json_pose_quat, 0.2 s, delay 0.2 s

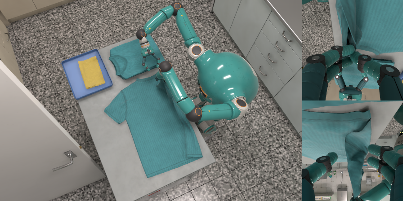R 376 -317 101, 4 74 -67, -100 6 0, 49, tips 0 -34 145, 12 33 146, -12 32 147. L 389 -162 212, -9 -23 -97, 99 -7 -7, 0, tips 0 5 143, 12 -5 145, -12 -6 146. Base. Camera 844 559 1794, -18 -36 -92, -88 47 -1
{"right": {"position": [0.376, -0.317, 0.101], "rotation": [0.296, -0.628, 0.664, 0.279], "gripper": 0.049, "thumb": [0.000, -0.034, 0.145], "index": [0.012, 0.033, 0.146], "middle": [-0.012, 0.032, 0.147]}, "left": {"position": [0.389, -0.162, 0.212], "rotation": [0.053, 0.724, 0.678, -0.112], "gripper": 0.000, "thumb": [0.000, 0.005, 0.143], "index": [0.012, -0.005, 0.145], "middle": [-0.012, -0.006, 0.146]}, "base": [0.000, 0.000, 0.000]}

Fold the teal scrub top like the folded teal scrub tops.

{"right": {"middle": [-0.012, 0.033, 0.146]}, "left": {"rotation": [0.055, 0.724, 0.678, -0.112], "thumb": [0.000, -0.007, 0.137], "index": [0.012, 0.004, 0.141], "middle": [-0.012, 0.005, 0.141]}, "base": [-0.052, 0.005, 0.000]}
